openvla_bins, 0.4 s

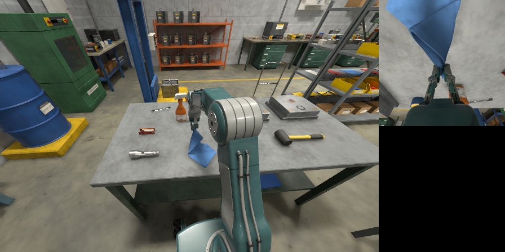R 26 14 751, -1 74 67, -99 7 -9, 6. Base. Head -8 42. Camera 630, 0 -74 -67

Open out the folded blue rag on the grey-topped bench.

115 111 130 128 112 113 21 128 128 128 128 128
